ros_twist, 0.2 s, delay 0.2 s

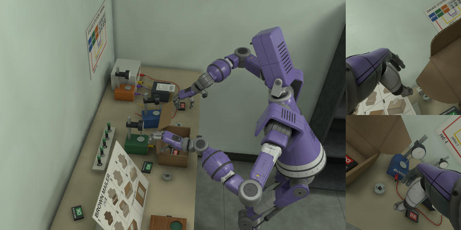R 553 -152 123, 3 -13 -99, 97 23 0, 60, tips 15 9 125, 21 85 126, 4 85 126, -12 85 122. L 575 299 222, 71 -1 -71, -71 1 -71, 60, tips 15 -10 125, 21 -84 125, 4 -84 125, -12 -85 121. Base. Camera 216 1538 1425, 18 -76 -62, -96 -27 5

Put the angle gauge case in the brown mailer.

right_twist: {linear: {x: 0.018, y: -0.256, z: -0.019}, angular: {x: 0.23, y: 0.08, z: 0.00}}
right_gripper: {position: 0.061}
right_thumb: {thumb_x: 0.000, thumb_y: 0.000, thumb_z: 0.000}
right_index: {index_x: 0.000, index_y: 0.000, index_z: 0.000}
right_middle: {middle_x: 0.000, middle_y: 0.000, middle_z: 0.000}
right_ring: {ring_x: 0.000, ring_y: 0.000, ring_z: 0.000}
left_twist: {linear: {x: 0.000, y: 0.000, z: 0.000}, angular: {x: 0.00, y: 0.00, z: 0.00}}
left_gripper: {position: 0.060}
left_thumb: {thumb_x: 0.000, thumb_y: 0.000, thumb_z: 0.000}
left_index: {index_x: 0.000, index_y: 0.000, index_z: 0.000}
left_middle: {middle_x: 0.000, middle_y: 0.000, middle_z: 0.000}
left_ring: {ring_x: 0.000, ring_y: 0.000, ring_z: 0.000}
cmd_vel: {linear: {x: 0.000, y: 0.000}, angular: {z: 0.00}}
